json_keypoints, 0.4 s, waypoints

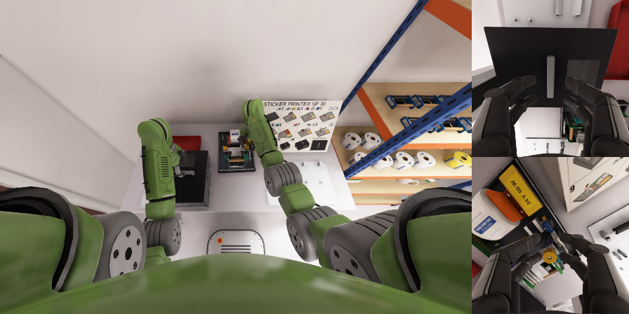R 585 -68 113, 0 0 -100, -51 -86 0, 28, tips 18 -22 147, 18 22 146, -18 23 146, -18 -22 147. L 413 254 182, 0 0 -100, 100 0 0, 46, tips 18 31 147, 18 -31 146, -18 -31 147, -18 31 146. Base. Head 0 60. Camera 100 1 821, 50 0 -87, 0 -100 0
{"right": {"points": [584.4, -68.1, 233.1, 596.9, -47.3, 113.1, 572.3, -88.9, 113.1], "thumb": [18.4, -22.3, 146.7], "index": [18.4, 22.0, 146.4], "middle": [-18.4, 22.9, 146.2], "ring": [-18.4, -22.5, 146.5]}, "left": {"points": [412.9, 254.1, 301.7, 445.6, 254.0, 181.7, 379.9, 253.8, 181.7], "thumb": [18.5, 30.7, 146.6], "index": [18.4, -31.0, 146.3], "middle": [-18.4, -31.0, 146.8], "ring": [-18.4, 30.9, 146.4]}, "base": [0.0, 0.0, 0.000], "head": [0.002, 1.048]}

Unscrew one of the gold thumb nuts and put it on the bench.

{"right": {"points": [578.2, -73.6, 232.5, 598.7, -60.6, 112.5, 557.7, -86.8, 112.6], "thumb": [18.4, -22.5, 146.7], "index": [18.4, 22.3, 146.5], "middle": [-18.4, 22.6, 146.1], "ring": [-18.4, -22.4, 146.5]}, "left": {"points": [412.9, 254.0, 301.8, 445.9, 253.9, 181.7, 379.4, 253.7, 181.9], "thumb": [18.5, 30.9, 146.6], "index": [18.4, -31.9, 146.0], "middle": [-18.4, -31.7, 146.5], "ring": [-18.4, 31.2, 146.1]}}
